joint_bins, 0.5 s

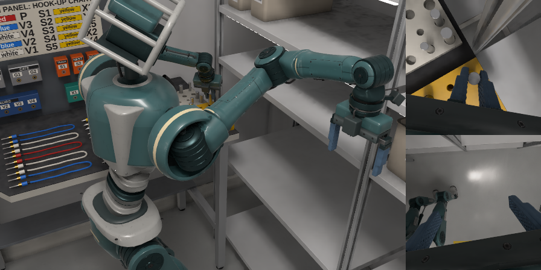R joints 112 -8 72 98 64 106 83, 317 -490 365, 0 0 -100, 0 -100 0, 110. L joints 89 55 -105 89 64 -69 -99, 564 376 85, 34 26 -91, 61 -79 0, 17. Torso joints 435. Base. Camera -423 -935 936, 49 68 -54, 81 -59 -1

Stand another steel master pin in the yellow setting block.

129 128 127 126 127 129 129 255 130 125 116 126 128 137 134 0 125 128 128 128
